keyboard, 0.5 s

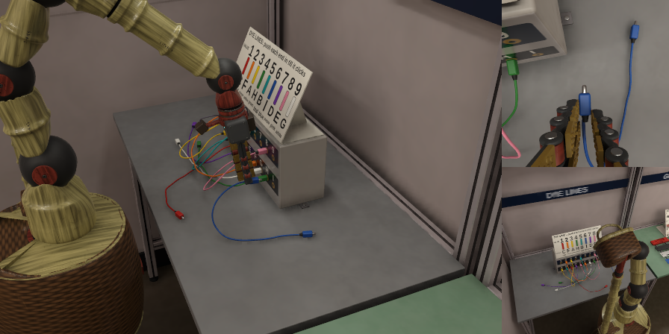R -31 736 1162, 16 99 3, 23 0 -97, 13. Base. Camera 1737, -1 52 85, 100 3 0

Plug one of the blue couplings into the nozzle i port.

> d15 f63 w65 q7 x13
